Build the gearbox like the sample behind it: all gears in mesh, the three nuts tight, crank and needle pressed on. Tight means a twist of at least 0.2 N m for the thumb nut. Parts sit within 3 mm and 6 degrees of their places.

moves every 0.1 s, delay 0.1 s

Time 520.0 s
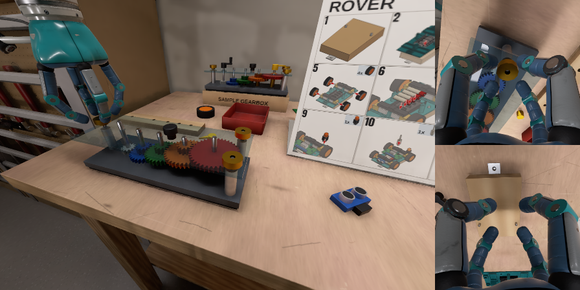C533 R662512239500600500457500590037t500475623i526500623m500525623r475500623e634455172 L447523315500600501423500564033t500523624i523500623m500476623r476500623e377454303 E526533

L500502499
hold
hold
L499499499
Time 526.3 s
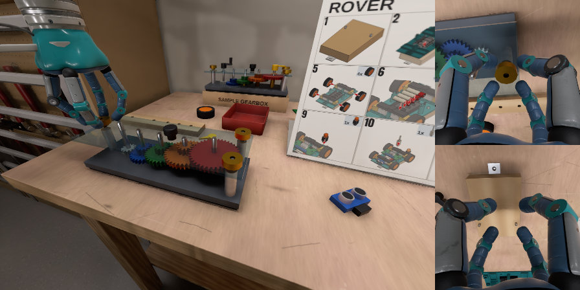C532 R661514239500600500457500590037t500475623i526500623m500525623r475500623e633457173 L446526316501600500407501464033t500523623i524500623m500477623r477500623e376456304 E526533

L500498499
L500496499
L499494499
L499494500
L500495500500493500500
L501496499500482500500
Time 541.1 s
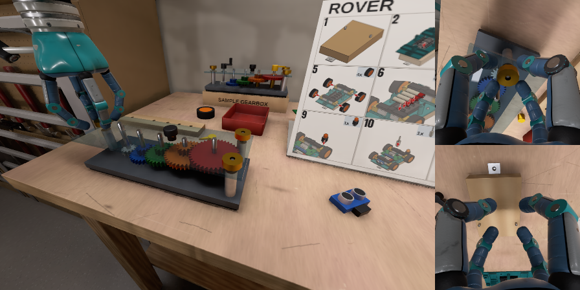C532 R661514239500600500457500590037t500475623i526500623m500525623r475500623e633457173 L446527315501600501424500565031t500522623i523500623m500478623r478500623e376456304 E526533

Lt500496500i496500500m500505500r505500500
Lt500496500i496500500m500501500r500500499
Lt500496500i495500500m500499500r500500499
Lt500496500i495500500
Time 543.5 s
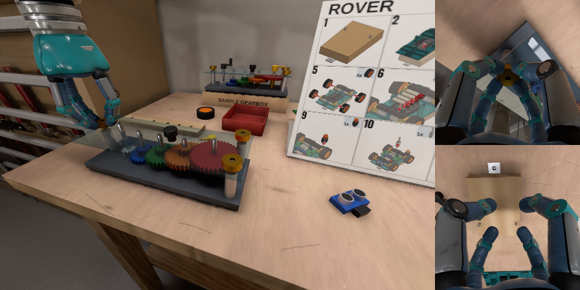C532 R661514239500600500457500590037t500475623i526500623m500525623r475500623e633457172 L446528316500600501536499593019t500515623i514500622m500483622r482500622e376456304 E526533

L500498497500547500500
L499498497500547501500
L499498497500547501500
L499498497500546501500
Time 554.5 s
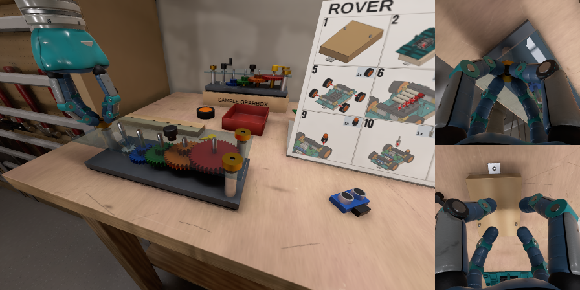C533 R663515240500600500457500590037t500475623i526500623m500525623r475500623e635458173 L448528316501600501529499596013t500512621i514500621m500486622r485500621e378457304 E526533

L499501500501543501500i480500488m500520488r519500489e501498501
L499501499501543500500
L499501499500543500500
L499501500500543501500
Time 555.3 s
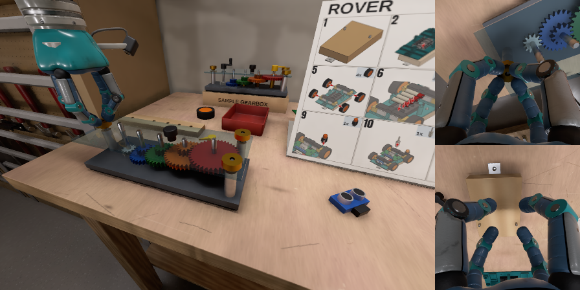C533 R663515240500600500457500590037t500475623i526500623m500525623r475500623e635458173 L448528316501600501600499498013t500512621i514500622m500486622r485500621e378457304 E526533

L498501499501543501500
L498501499501543501500
L498501500500543501500e501497500
L498501500500543501500
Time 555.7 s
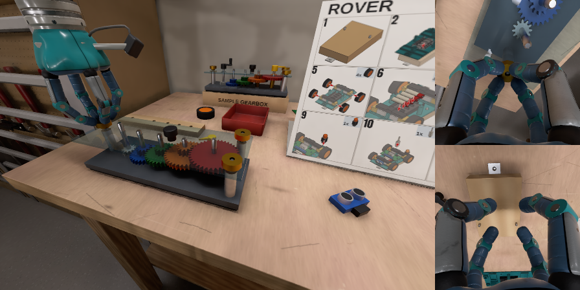C533 R663515240500600500457500590037t500475623i526500623m500525623r475500623e635458173 L448528316501600501578500438013t500512621i514500622m500486622r485500621e378457304 E526533

L498501500501543500500
L498501500501543500500
L498501500500543501500
L498501500500543501500
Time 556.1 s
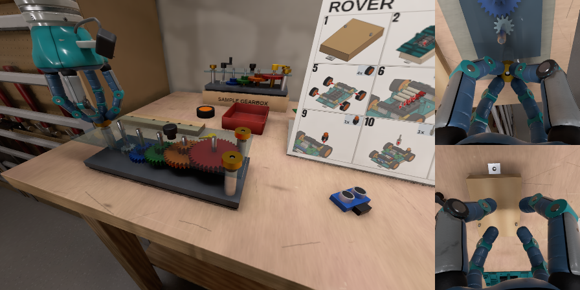C533 R662514238500600500457500590037t500475623i526500623m500525623r475500623e634457171 L447526315502600501524501403013t500512621i514500622m500486622r485500621e377455303 E526533

L498501500501543500500
L498501500501543500500
L498501500501543501500
L498501500500543501500
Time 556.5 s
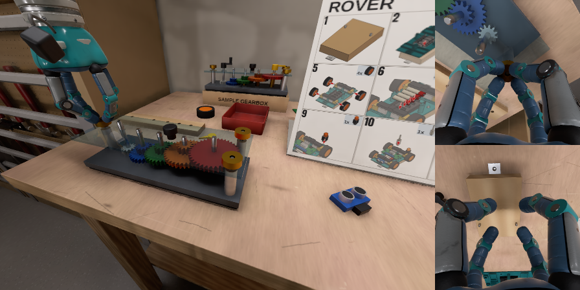C533 R662514238500600500457500590037t500475623i526500623m500525623r475500623e634457171 L447526315502600501461501408013t500512621i514500622m500486622r485500621e377455303 E526533

L498501500500543501500
L498501500501539501500e500498500
L498501500501531500500e500497500
L498501500500520500500
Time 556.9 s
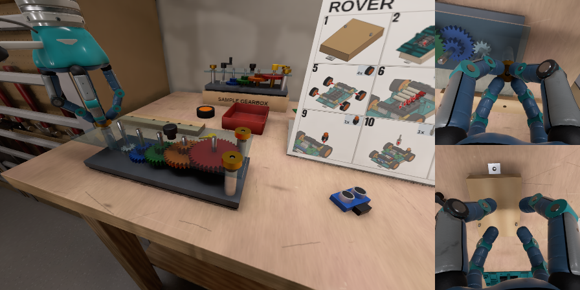C533 R662514238500600500457500590037t500475623i526500623m500525623r475500623e634457171 L447526315501600500415501448013t500512621i514500622m500486622r485500622e377455303 E526533

L498501500500509500500
hold
hold
hold
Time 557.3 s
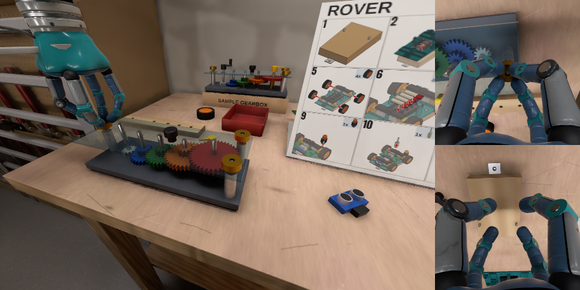C533 R663516240500600500457500590037t500475623i526500623m500525623r475500623e635458173 L448528316501600500407501464013t500512621i514500622m500486622r485500622e378457304 E526533

Lt500491495i482500489m500518489r517500490
Lt500499498i492500495m500508495r508500495
Lt500508501i505500500m500496500r496500500
Lt500511503i509500502m500491502r492500502
Lt500512503i510500502m500490502r490500502
Lt500508502i510500502m500490502r493500502
Lt500502501i505500501m500496501r497500501
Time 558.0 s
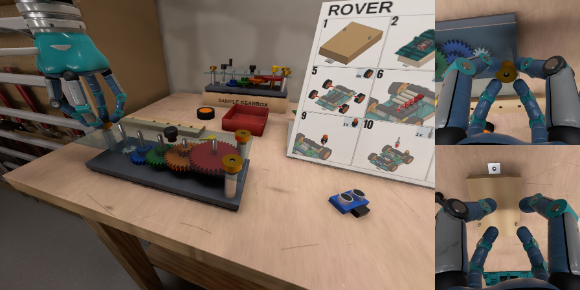C532 R661514239500600500457500590037t500475623i526500623m500525623r475500623e633457173 L446528316501600500407501464029t500521623i520500623m500479623r479500623e376456304 E526533

Li501500500m500499500
Lt500499500i499500500m500501500
Li498500500
hold
L500495499m500501500
L500493499
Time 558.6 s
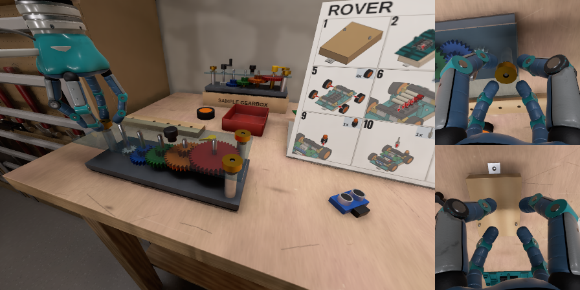C532 R661514239500600500457500590037t500475623i526500623m500525623r475500623e633457173 L446528316501600500407501464034t500523623i523500623m500476623r476500624e376456304 E526533

L501494499
L500495500500494500500
L500496500500482500500
L500498500500468500500
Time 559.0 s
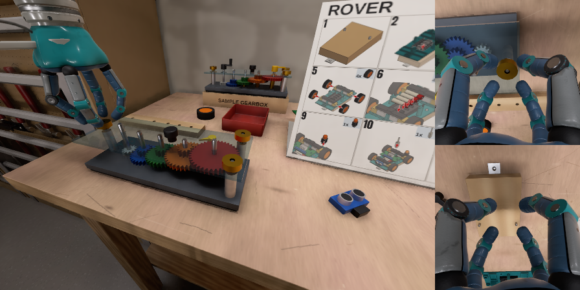C532 R661514239500600500457500590037t500475623i526500623m500525623r475500623e633457173 L446526316501600500410501457033t500523623i523500623m500477623r476500624e376455304 E526533

L500499499500456500500
L499499499500449500500
L499498500499447499500
L500498500499447499500
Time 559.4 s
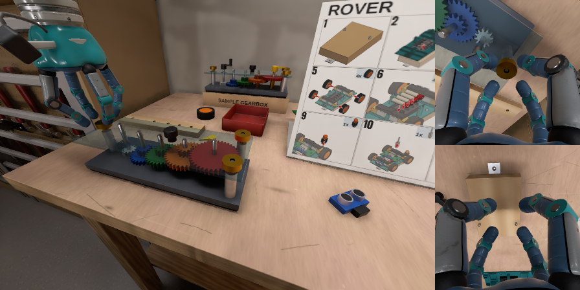C532 R661514239500600500457500590037t500475623i526500623m500525623r475500623e633457173 L446526316501600501456501410033t500523623i523500623m500477623r476500624e376455304 E526533

L500498500500446500500e502498500
L500499500500446500500e502497500
L500498499500446499500
L500498498500452499500
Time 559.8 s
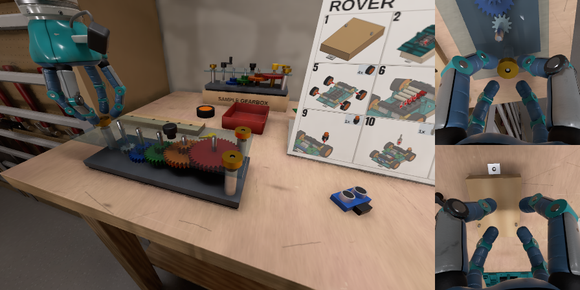C533 R662514238500600500457500590037t500475623i526500623m500525623r475500623e634457171 L447525315501600501535501406033t500523623i523500623m500477623r476500624e377454303 E526533

L500499499499462500500
L500499499499475500500
L500498500500489500500
L500500500
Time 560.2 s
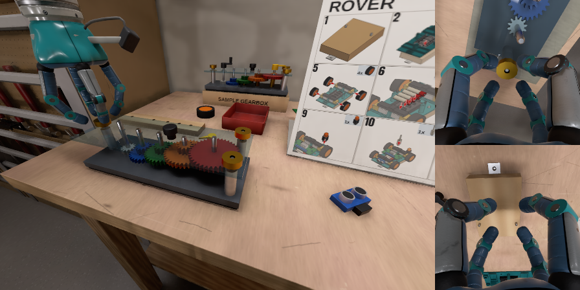C533 R662514238500600500457500590037t500475623i526500623m500525623r475500623e634457171 L447525314501600501575500434033t500523623i523500623m500477623r476500624e377455303 E526533

L500502499
L500504499500500500500
L500505500
L499504500
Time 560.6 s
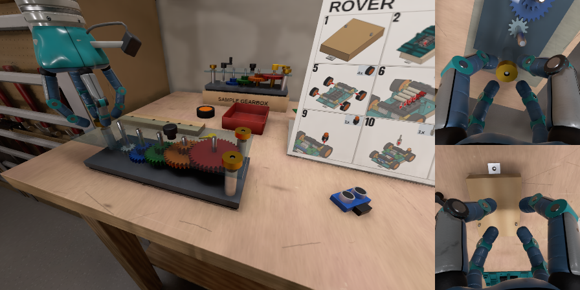C533 R662512239500600500457500590037t500475623i526500623m500525623r475500623e634455172 L447525315501600501575500434033t500523623i523500623m500477623r476500624e378453303 E526533

hold
hold
hold
L501499500t500495500i495500500m500506500r506500500
hold
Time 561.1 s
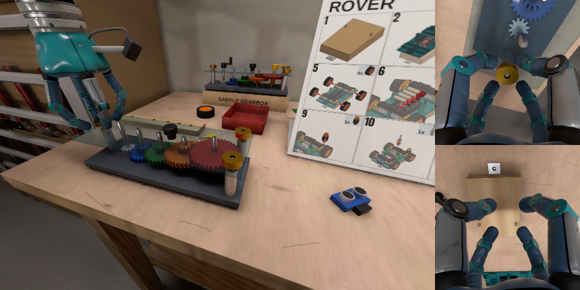C533 R662512239500600500457500590037t500475623i526500623m500525623r475500623e634455172 L447526315501600501575500434033t500523623i523500623m500477623r476500624e378454304 E526533

Lt500495500i495500500m500506500r506500500
Lt500495500i494500500m500506500r506500500
Lt500495500i495500500m500501499r501500499
Lt500498499i498500499m500504498r504500498
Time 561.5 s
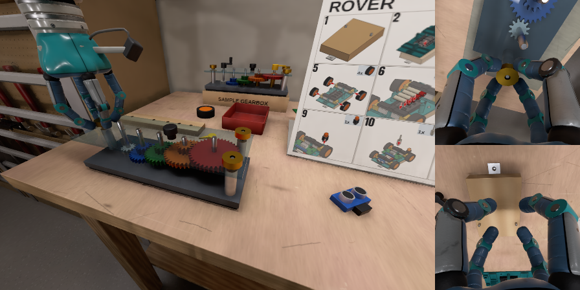C533 R662512239500600500457500590037t500475623i526500623m500525623r475500623e634455172 L447526315501600501575500434023t500518624i518500624m500482624r481500624e378454304 E526533

Lt500489494i484500491m500519490r519500490
Lt500479487i471500480m500532480r532500480
L500498499t500473481i464500471m500537470r538500470
Lt500474482i465500472m500536471r536500471
Li466500473r536500472
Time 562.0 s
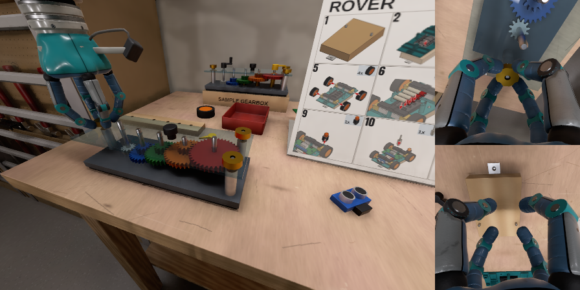C533 R662512239500600500457500590037t500475623i526500623m500525623r475500623e634455172 L447526315501600501575500434019t500516623i516500622m500484623r484500623e378454304 E526533

Lt500475483m500536472
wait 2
L500497499500503500500
L500498499500506500500
L499498499500510500500
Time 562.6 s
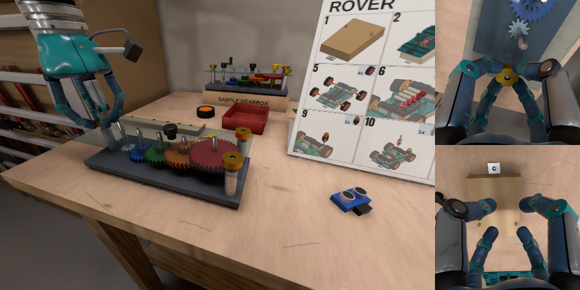C533 R662512239500600500457500590037t500475623i526500623m500525623r475500623e634455172 L447526315501600501574500432018t500515622i515500622m500484623r484500623e378454304 E526533

L499497499500513500500
L499497499500514500500
L500497499500515500500
L500497499501515500500
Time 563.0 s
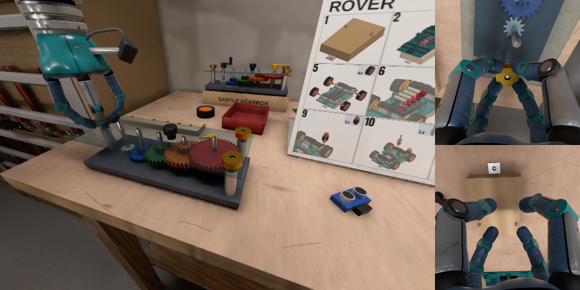C533 R662512239500600500457500590037t500475623i526500623m500525623r475500623e634455172 L447526315501600501561500421018t500515622i515500622m500484623r484500623e378454304 E526533

L500498499501515500500
L500498499500513500500
L500497500500510500500
hold
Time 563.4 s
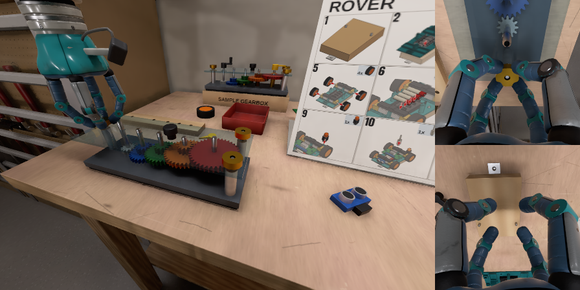C533 R662512239500600500457500590037t500475623i526500623m500525623r475500623e634455172 L447526315501600501543501410018t500515622i515500622m500484623r485500623e378454304 E526533

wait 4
L501497500
hold
hold
L500497500500505499500
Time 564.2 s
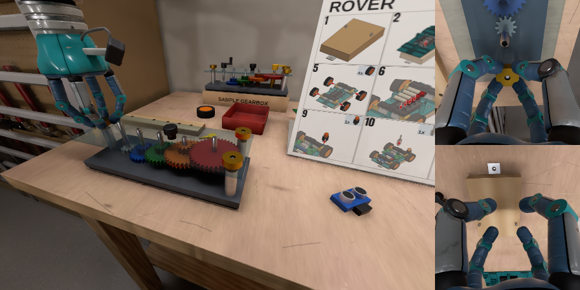C533 R662512239500600500457500590037t500475623i526500623m500525623r475500623e634455172 L447526315501600501540501408017t500515622i515500622m500484623r484500623e378454304 E526533

L500497500500509499500
L500497500500513500500
L500497500500515500500
L500497500500516500500
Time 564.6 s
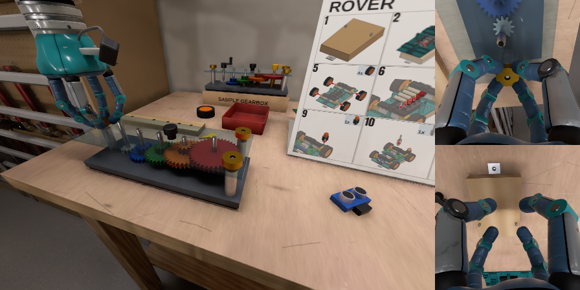C533 R662512239500600500457500590037t500475623i526500623m500525623r475500623e634455172 L447526315501600501530500405017t500515622i515500622m500484623r484500623e378454304 E526533

L500497500501516500500
L500497500501514500500
L500497500500511500500
L500497500500507500500
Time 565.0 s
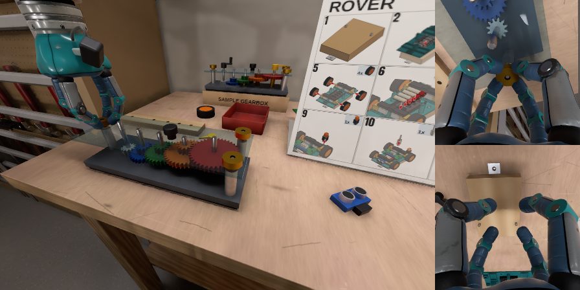C533 R662512239500600500457500590037t500475623i526500623m500525623r475500623e634455172 L447526315501600501509501400017t500515622i515500622m500485623r484500623e378454304 E526533

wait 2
Lt500481488i472500481m500528481r528500481
Lt500493497i490500495m500511495r511500495
Lt500501500i501500500m500499500r499500500
Lt500502500i502500500m500498500r498500500
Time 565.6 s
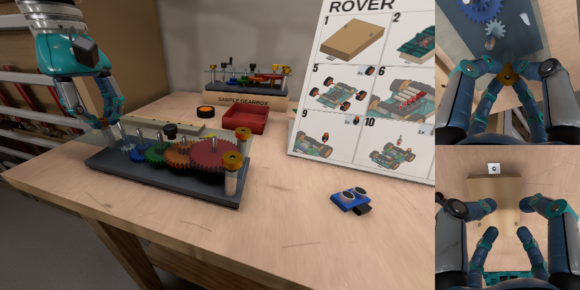C533 R662512239500600500457500590037t500475623i526500623m500525623r475500623e634455172 L447526315501600501504501400019t500516623i516500623m500484623r484500623e378454304 E526533

Lt500502500i503500500m500497500r498500500
Lt500503499i503500499m500497499r498500499
Li502500500
Lm500498500
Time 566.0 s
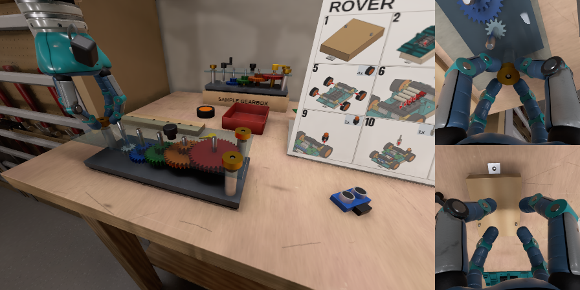C533 R662512239500600500457500590037t500475623i526500623m500525623r475500623e634455172 L447526315501600501503501400026t500520623i519500622m500481623r481500623e378454304 E526533

Lt500501500i502500500m500498500r498500500
Lt500501501m500498501
Li502500501
hold
Lr499500500
L499498499
L499496499
L499493500
